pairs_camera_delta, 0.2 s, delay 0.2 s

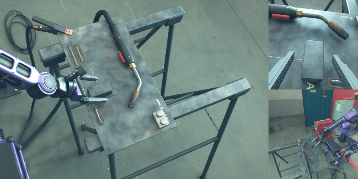R -126 -1 988, 57 4 82, 42 84 -33, 80. Camera 1754, 15 -41 -90

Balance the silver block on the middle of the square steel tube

position x=+40 y=+13 z=-45 rotation rx=+0.0 ry=+0.0 rz=+0.0
